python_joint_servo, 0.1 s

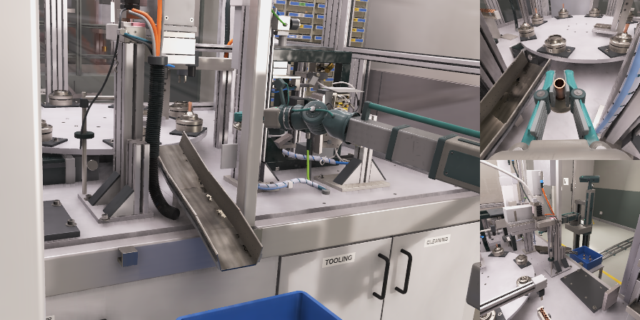R joints -22 96 91 99 -142 17 -38, 839 364 239, 84 53 -12, 54 -84 -1, 10. Torso joints 560. Base. Camera -472 1119 492, 84 -49 -24, -49 -87 7
arm.servo_j([-0.388, 1.675, 0.091, 0.099, -2.482, 0.289, -0.658])
arm.gripper.move(0.010)
torso.move(0.560)
base.move(0.000, 0.000, 0.000)

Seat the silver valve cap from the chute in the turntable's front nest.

arm.servo_j([-0.389, 1.677, 0.090, 0.098, -2.484, 0.289, -0.656])
arm.gripper.move(0.007)
base.move(0.017, 0.000, 0.000)
